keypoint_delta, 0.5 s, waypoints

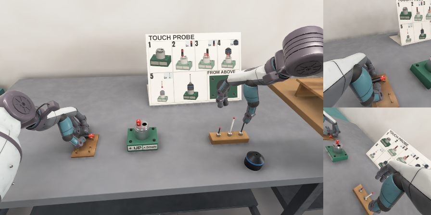R 239 368 509, 0 100 0, -50 0 87, 77, tips 22 9 153, 34 107 155, 9 107 154. L -258 484 492, 44 90 -2, 10 -7 -99, 13, tips 24 -35 133, 26 -82 135, 9 -54 92. Camera 1343, 1 58 81, 100 -1 0

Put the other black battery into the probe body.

R500500500t500500500i500500500m500500500 L501500500499501507500500494t500496500i501506500m500500500
